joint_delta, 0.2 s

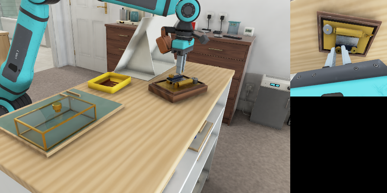R joints -18 21 79 0 80 -157, 827 244 82, 0 0 -100, -9 -100 0, 18. Camera 1044 -549 334, -38 82 -42, 90 44 5

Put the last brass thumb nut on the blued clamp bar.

R500500506500493500494
